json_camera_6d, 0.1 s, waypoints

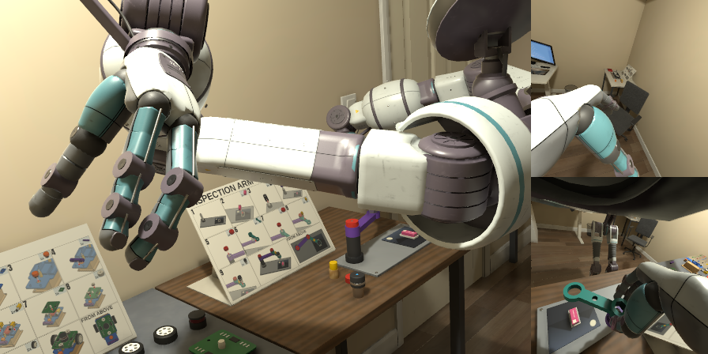R 320 54 1766, 31 92 23, -7 26 -96, 33, tips 22 32 153, 34 84 154, 9 86 154. L -142 29 457, -46 85 -26, -67 -13 73, 119, tips 21 14 152, 30 -130 154, 6 -130 154. Base. Camera 720, -10 -96 -27
{"right": {"position": [0.320, 0.054, 1.766], "rotation": [0.949, -0.281, -0.142, -0.068, 0.260, -0.963], "gripper": 0.033, "thumb": [0.022, 0.032, 0.153], "index": [0.034, 0.084, 0.154], "middle": [0.009, 0.086, 0.154]}, "left": {"position": [-0.142, 0.029, 0.457], "rotation": [-0.587, -0.508, -0.630, -0.668, -0.134, 0.732], "gripper": 0.119, "thumb": [0.021, 0.014, 0.152], "index": [0.030, -0.130, 0.154], "middle": [0.006, -0.130, 0.154]}, "base": [0.000, 0.000, 0.000]}

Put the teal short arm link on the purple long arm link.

{"right": {"position": [0.321, 0.064, 1.769], "rotation": [0.950, -0.283, -0.130, -0.053, 0.263, -0.963], "gripper": 0.018, "thumb": [0.024, 0.058, 0.145], "index": [0.033, 0.073, 0.151], "middle": [0.008, 0.071, 0.149]}, "left": {"position": [-0.142, 0.028, 0.457], "rotation": [-0.587, -0.508, -0.630, -0.668, -0.134, 0.732], "gripper": 0.119, "thumb": [0.021, 0.013, 0.152], "index": [0.030, -0.130, 0.154], "middle": [0.006, -0.130, 0.154]}, "base": [0.000, 0.000, 0.000]}
